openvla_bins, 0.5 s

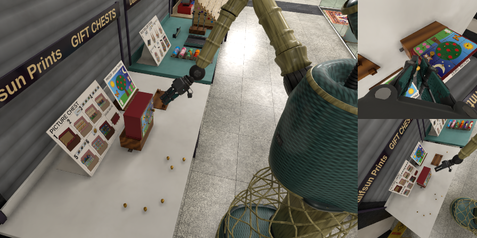R -77 -108 1331, -76 61 24, -42 -17 -89, 9. Base. Camera 987, 5 -75 -66

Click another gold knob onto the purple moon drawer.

125 135 101 90 138 189 0 128 128 128
